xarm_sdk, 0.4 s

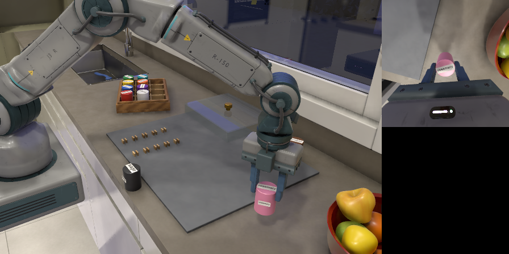R 475 -454 104, 0 0 -100, 40 -91 0, 45. Base. Camera 12 -847 563, 49 74 -46, 83 -56 0
arm.set_servo_cartesian([475.1, -453.7, 104.0, -179.9, -0.3, 23.8])
arm.set_gripper_position(346)
base.move(0.0, 0.0, 0.0)

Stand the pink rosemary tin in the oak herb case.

arm.set_servo_cartesian([475.5, -449.3, 128.4, -180.0, -0.3, 23.8])
arm.set_gripper_position(271)
